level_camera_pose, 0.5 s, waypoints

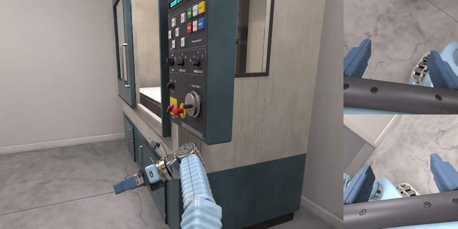R -150 379 647, -90 43 5, 24 40 88, 94. L -698 383 439, 48 64 60, 78 1 -63, 94. Camera 1227, 0 22 97, 100 2 0
R463595412410543505524540588094 L326596360548564560578501437094

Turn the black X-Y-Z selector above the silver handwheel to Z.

R463591412 L325592360
